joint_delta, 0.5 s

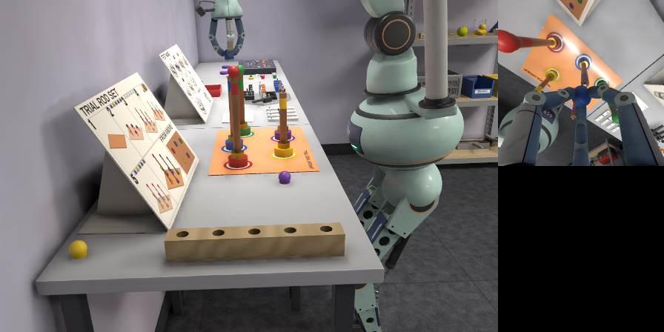R joints -3 10 101 0 63 82, 444 23 298, -1 1 -100, 17 -98 -1, 23, tips 0 -18 145, 17 10 146, -17 10 145. Torso joints 285. Base. Camera 391 1320 433, 1 -94 -35, -100 1 -4

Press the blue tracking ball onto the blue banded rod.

R510510515497474492485t500523487i469483478m530483478 B500500500
